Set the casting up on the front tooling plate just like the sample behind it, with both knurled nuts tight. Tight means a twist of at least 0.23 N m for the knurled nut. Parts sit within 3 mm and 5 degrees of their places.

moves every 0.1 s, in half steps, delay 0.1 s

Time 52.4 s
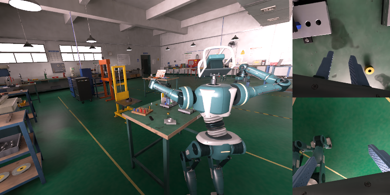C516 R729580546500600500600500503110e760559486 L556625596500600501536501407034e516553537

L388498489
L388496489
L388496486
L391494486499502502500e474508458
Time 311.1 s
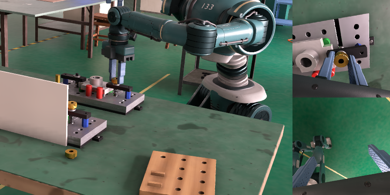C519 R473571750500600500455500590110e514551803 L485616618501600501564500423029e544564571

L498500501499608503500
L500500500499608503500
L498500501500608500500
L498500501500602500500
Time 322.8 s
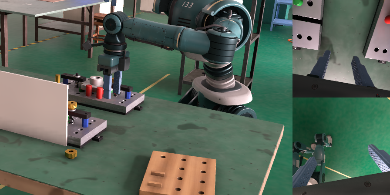C519 R467571765500600500469500595110e516550810 L479614580499600500545500589046e555565553

B529485457
B516492476
hold
hold
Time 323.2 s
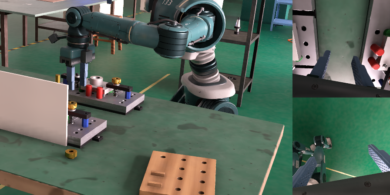C519 R464572778500600500480500598110e518550818 L456614592500600500555500584046e523565558

hold
L498500501
hold
hold
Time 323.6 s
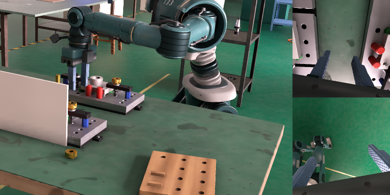C519 R464571777500600500480500598110e519550818 L457614592499600500554500584046e524565558

hold
L501492486500488500500
L503482467500474500500
L504470444500456500500
L507460428500444500500
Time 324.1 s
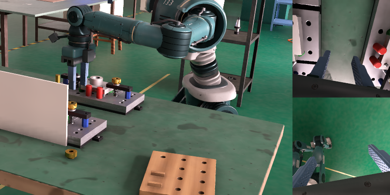C519 R464571777500600500480500598110e519550818 L457612589499600500547500588046e525564557

L508456421500436500500
L508456421500436500500
L509454418499436498500
L510452417499436498500
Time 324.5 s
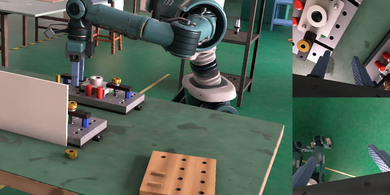C519 R464571777500600500480500598110e518550818 L458604573499600500505500600046e531562556

L509452418500434500500
L505456420498436501500
L506460422497436499500
L509464418499436498500
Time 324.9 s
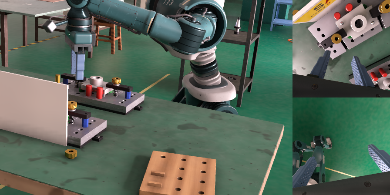C519 R464571777500600500480500598110e518550818 L460594556500600500458500591046e532560555

L509468418500436500500
L509474418500436500500e487480505
L507484419497436499500
L505496420497436499500
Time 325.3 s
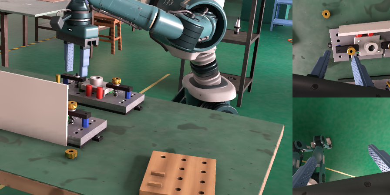C519 R464571777500600500480500598110e519550818 L462587539500600501421500562046e530557556

L505520420500438500500
L504542423500440500500
L504570435497450499500
L501592454497464499500
